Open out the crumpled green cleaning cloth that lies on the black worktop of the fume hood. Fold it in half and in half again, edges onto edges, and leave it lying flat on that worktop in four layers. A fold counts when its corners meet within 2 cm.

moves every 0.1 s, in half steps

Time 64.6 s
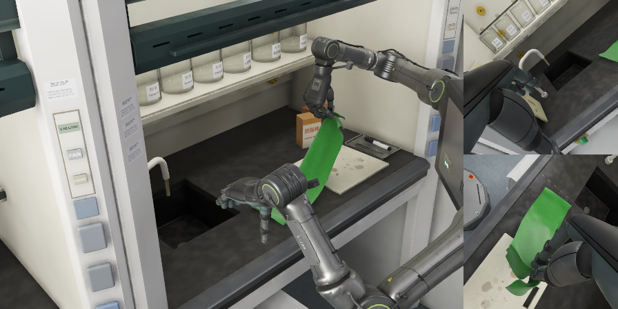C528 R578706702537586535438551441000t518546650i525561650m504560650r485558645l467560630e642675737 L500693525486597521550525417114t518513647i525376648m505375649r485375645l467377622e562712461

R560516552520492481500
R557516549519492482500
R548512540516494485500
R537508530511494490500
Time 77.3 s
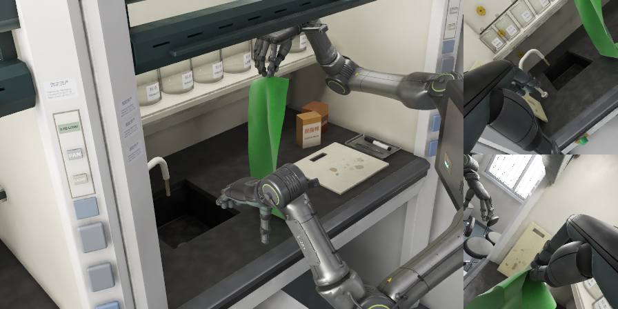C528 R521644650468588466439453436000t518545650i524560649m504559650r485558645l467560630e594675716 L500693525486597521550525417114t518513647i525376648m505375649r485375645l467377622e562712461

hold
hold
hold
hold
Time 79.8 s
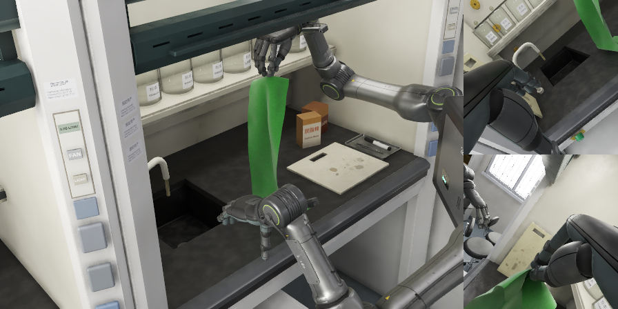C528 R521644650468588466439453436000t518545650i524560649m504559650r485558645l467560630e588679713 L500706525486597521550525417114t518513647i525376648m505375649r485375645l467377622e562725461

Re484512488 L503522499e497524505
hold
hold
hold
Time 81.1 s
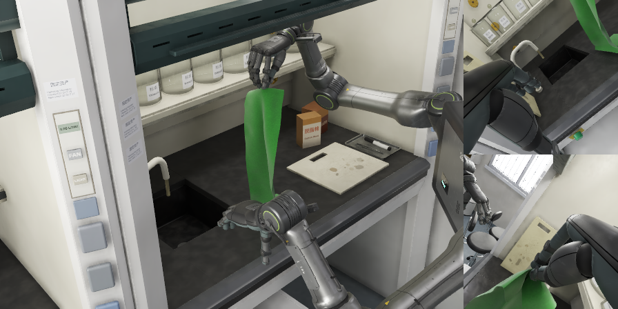C528 R516653644471591470437458435000t518545650i524560649m504559650r485558645l467560630e581685706 L500709525486597520550525417114t518513647i525376648m505375649r485375645l467377622e562728461

R461564455508500493500
R460568453507500494500
R456572448507502494500
R451576444506502496500
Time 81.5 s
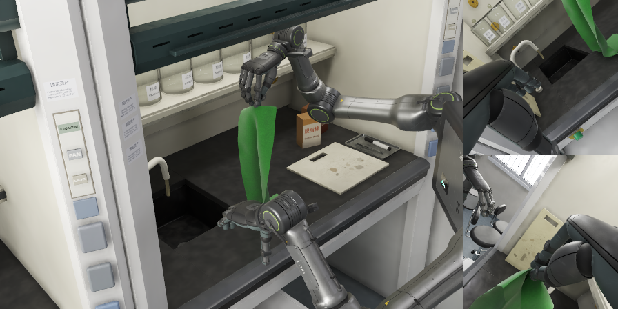C528 R509665637475593473435463433000t518545650i524560649m504559650r485558645l467560630e574694697 L500709525486597520550525417114t518513647i525376648m505375649r485375645l467377622e562728461

R448580441506502496500
R447584438506502496500
R447584438
R447584438504502497500
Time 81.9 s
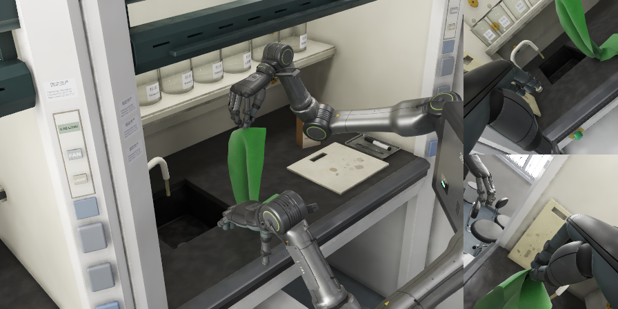C528 R500679627477594476434467433000t518545650i524560649m504559650r485558645l467560630e568705684 L500709525486597520550525417114t518513647i525376648m505375649r485375645l467377622e562728461

R446584437504502497500
R446586437
R444588436
R442590435499502502500
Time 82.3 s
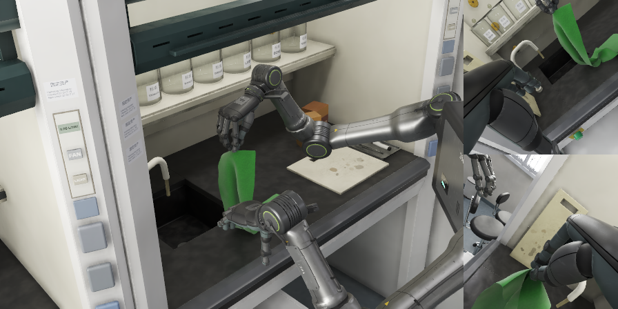C528 R490693617478595477433469433000t518545650i524560649m504559650r485558645l467560630e565715670 L500709525486597520550525417114t518513647i525376648m505375649r485375645l467377622e562728461

R440592434498502504500
R441592433497502505500
R441592433497502505500
R441592433497502505500
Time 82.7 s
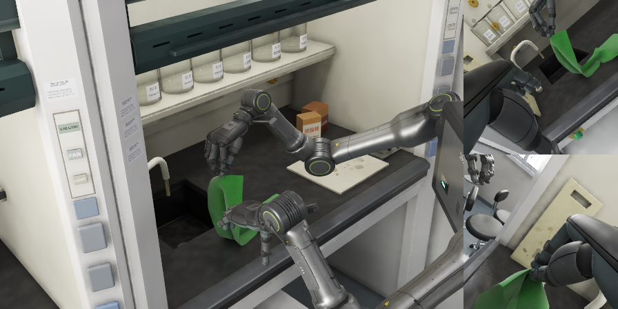C528 R481706607477594476433467434000t518545650i524560649m504559650r485558645l467560630e564724657 L500709525486597520550525417114t518513647i525376648m505375649r485375645l467377622e562728461

R440592434497502505500
R440592434495502506500
R441590437495502506500
R445588439492502507500
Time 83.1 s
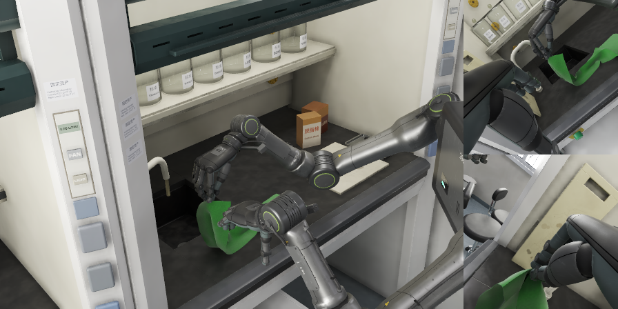C528 R470723595475593474433464435000t518545650i524560649m504559650r485558645l467560630e565731645 L500709525486597521550525417114t518513647i525376648m505375649r485375645l467377622e562728461

R446586441491502509500
R448582445489504510500
R452580447488504512500
R454578448485504513500
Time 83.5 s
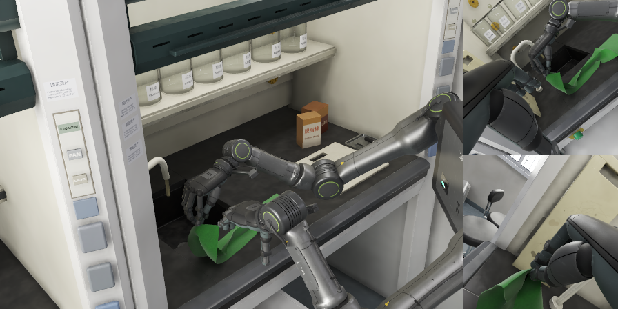C528 R462735586471591470434458437000t518545650i524560649m504559650r485558645l467560630e567734636 L500709524486597521550525417114t518513647i525376648m505375649r485375645l467377622e562728461

R455578450485504513500
R453576449485504513500
R454576452485506513500
R457574451487506514500
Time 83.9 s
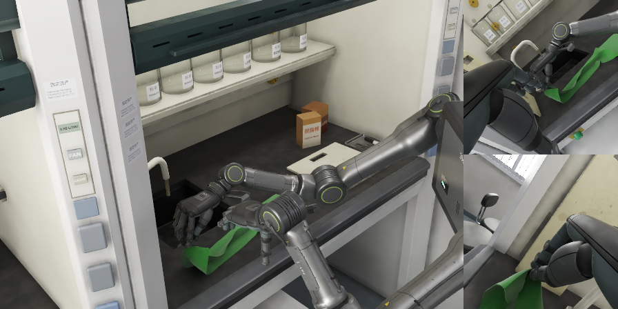C528 R453750576465586463436449443000t518545650i524560649m504559650r485558645l467560630e567736630 L500709524486597521550525417114t518513647i525376648m505375649r485375645l467377622e562728461

R459570455490506513500
R464564459496508514500
R470558466500510513500
R476552471507514514500
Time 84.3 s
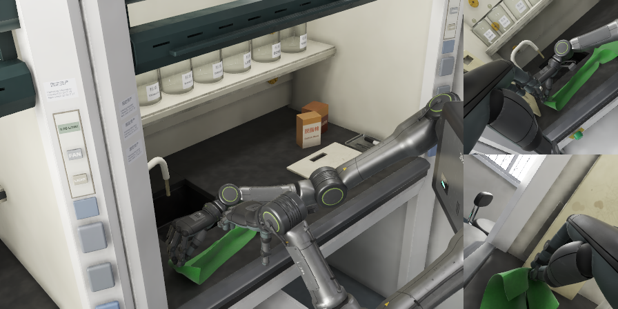C528 R447761569458582462438443446000t518545650i524560649m504559650r485558645l467560630e566734623 L500709524486597521550525417114t518513647i525376648m505375649r485375645l467377622e562728461

R480546473511514514500
R484540477512514512500
R487536481513512510500
R493526488509510509500
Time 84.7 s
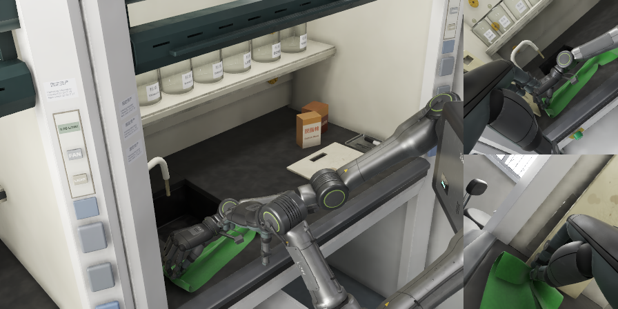C528 R443768565450582471438443447000t518545650i524560649m504559650r485558645l467560630e566732617 L500709524486597521550525417114t518513647i525376648m505375649r485375645l467377622e562728461

R495516491508508506500
R500506496
hold
hold
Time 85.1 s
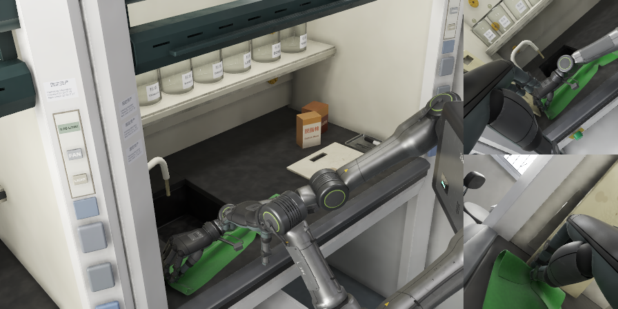C528 R441770564448581474437443447000t518545650i524560649m504559650r485558645l467560630e566730615 L500709524486597521550525417114t518513647i525376648m505375649r485375645l467377622e562728461

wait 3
R509494504
R511494505
R513494506
R511494505
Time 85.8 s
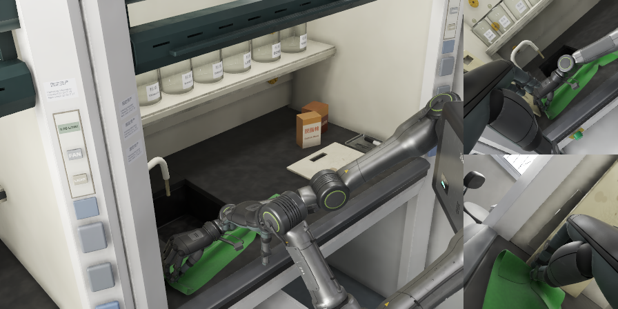C528 R442770564448581475437443447000t518545650i524560649m504559650r485558645l467560630e566732615 L500709524486597521550525417114t518513647i525376648m505375649r485375645l467377622e562728461

hold
hold
hold
R510488507498498499500
R515480511497496496500
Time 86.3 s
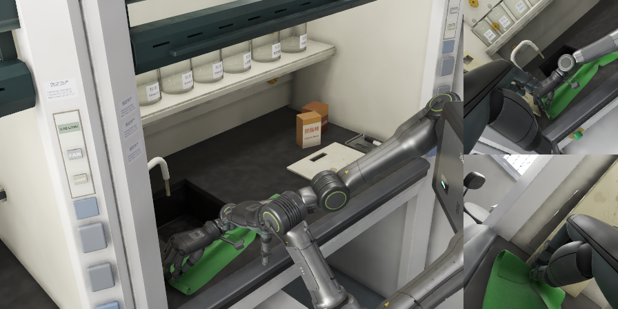C528 R442770565448581474437443447000t518545650i524560649m504559650r485558645l467560630e567732615 L500709524486597521550525417114t518513647i525376648m505375649r485375645l467377622e562728461

R521464521495492491500
R528450531493490486500
R537434544494488484500
R546422552495488482500
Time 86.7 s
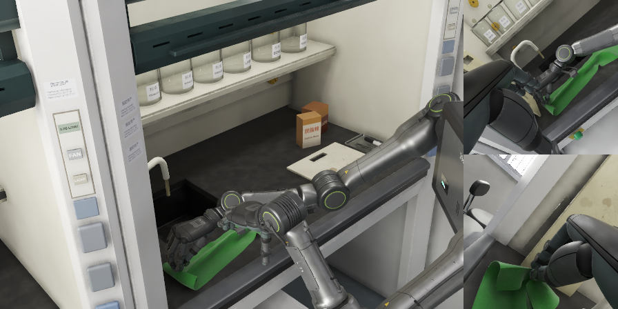C528 R447762569455584469436446445000t518545650i524560649m504559650r485558645l467560630e568735620 L500709524486597521550525417114t518513647i525376648m505375649r485375645l467377622e562728461

R556412559500490482500
R563406565503492484500
R566400566507494486500
R569398570509494486500
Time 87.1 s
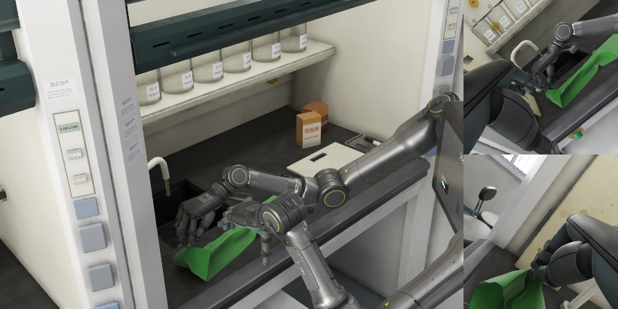C528 R456748579464588469434452442000t518545650i524560649m504559650r485558645l467560630e569739629 L500709524486597521550525417114t518513647i525376648m505375649r485375645l467377622e562728461

R568396572509494486500
R568396572510496487500
R568398572510496487500
R569396570510496487500
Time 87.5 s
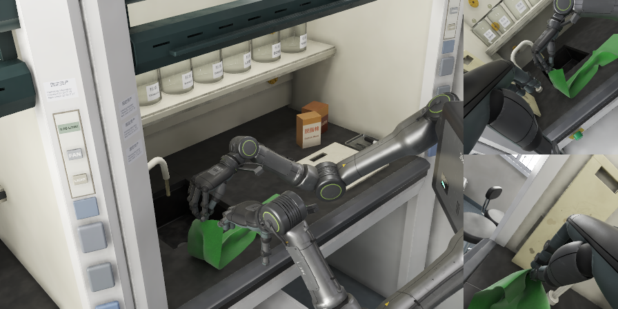C528 R466734589469591473433459438000t518545650i524560649m504559650r485558645l467560630e569738638 L500709524486597521550525417114t518513647i525376648m505375649r485375645l467377622e562728461

R569396570510496487500
R569398570510494487500
R569402570510494487500
R568406572510494487500
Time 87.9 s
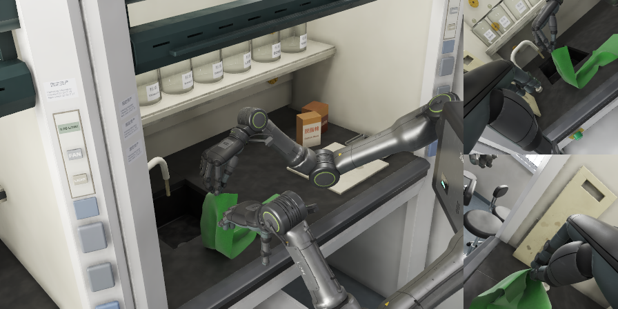C528 R478716602476595478432468434000t518545650i524560649m504559650r485558645l467560630e566731649 L500709525486597521550525417114t518513647i525376648m505375649r485375645l467377622e562728461

R568410572510494487500
R568418572510494487500
R568430572
R570446572506496492500
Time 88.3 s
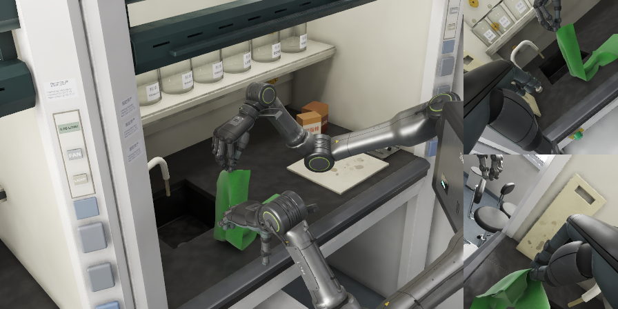C528 R489704614482597483432475431000t518545650i524560649m504559649r485558645l467560630e565723661 L500709525486597521550525417114t518513647i525376648m505375649r485375645l467377622e562728461

R573470576
R575494579503496495500
R575520581
R575542579502498496500
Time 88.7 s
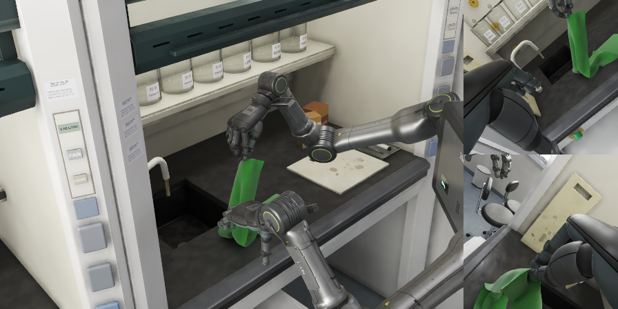C528 R501703627484597484432477430000t518545650i524560649m504559649r485558645l467560630e570722675 L500709525486597521550525417114t518513647i525376648m505375649r485375645l467377622e562728461

R573562576504500495500
R569576570506500492500
R566586566510500489500
R565592564510498487500
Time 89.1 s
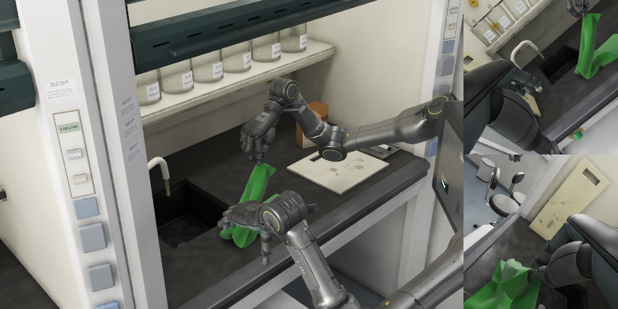C528 R512716638487598488431483429000t518545650i524560649m504559649r485558645l467560630e582729688 L500709525486597521550525417114t518513647i525376648m505375649r485375645l467377622e562728461

R563594563510498487500
R563594563510498487500
R563594563510500487500
R565596564512500488500
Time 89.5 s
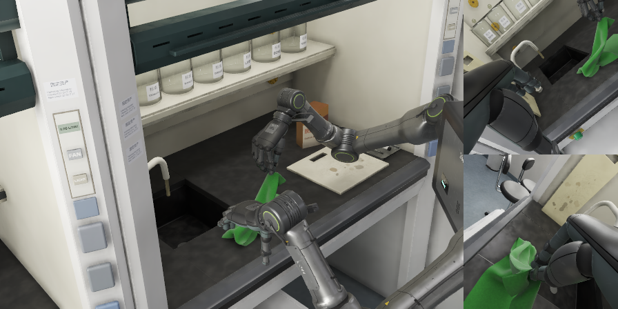C528 R522732649494600494431491428000t518545650i524560649m504559649r485558645l467560630e596736697 L500709525486597521550525417114t518513647i525376648m505375649r485375645l467377622e562728461

R563596563512500488500
R563596563512500488500
R564592561511500490500
R564590561511500490500
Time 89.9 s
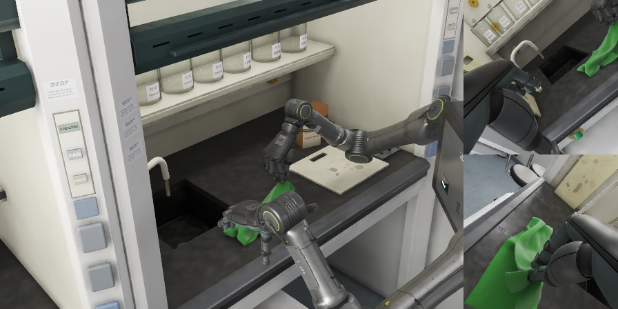C528 R532747659500600500431500428000t518545650i524560649m504559649r485558645l467560630e610741703 L500709525486597521550525417114t518513647i525376648m505375649r485375645l467377622e562728461

R562586560511500490500
R562580562512500488500
R562572562512500488500
R560564561512500488500
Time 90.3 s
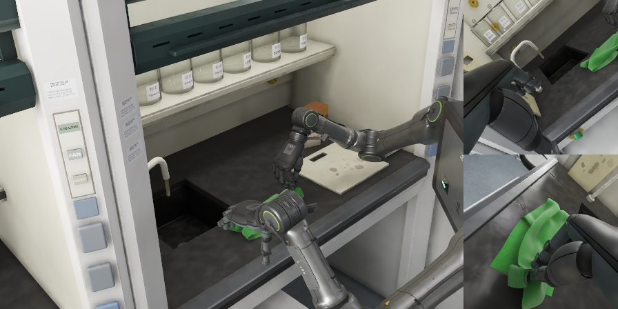C528 R541759669506600506431508428000t518545650i524560649m504559649r485558645l467560630e623744709 L500709525486597521550525417114t518513647i525376648m505375649r485375645l467377622e562728461

R561554559511500490500
R559544558511500490500
R559532558511500490500
R558524556511500490500
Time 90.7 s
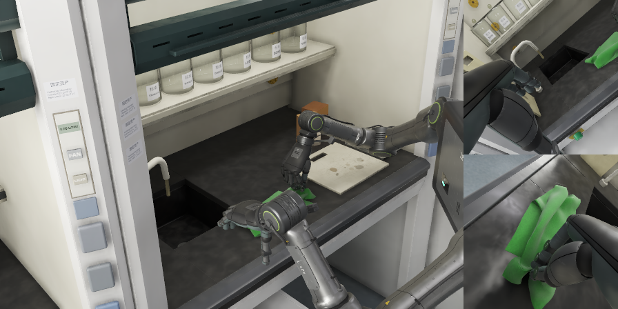C528 R552768680512598513432517429000t518545650i524560649m504559649r485558645l467560630e634743714 L500709525486597521550525417114t518513647i525376648m505375649r485375645l467377622e562728461

R553518551509500491500
R548512544508500493500
R538508533505500494500
R527504523504500495500
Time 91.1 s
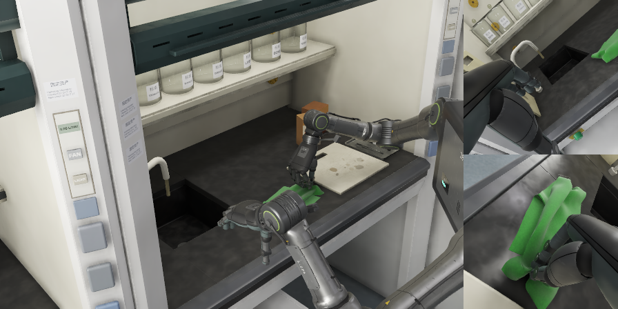C528 R559771687516597516432523430000t518545650i524560649m504559649r485558645l467560630e642739719 L500709525486597521550525417114t518513647i525376648m505375649r485375645l467377622e562728461

R516502512504500497500
R508500506
hold
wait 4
R500498496
